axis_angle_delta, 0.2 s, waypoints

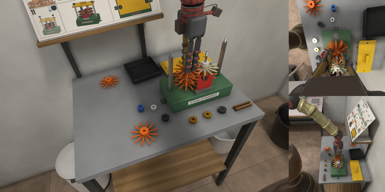R 615 24 161, 0 0 -100, 100 7 0, 29. Base. Camera 125 263 545, 70 -9 -71, -24 -97 -11

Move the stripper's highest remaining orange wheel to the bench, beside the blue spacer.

position: 0.0 0.0 1.1; gripper: 2.0
base: 0.0 0.0 0.0
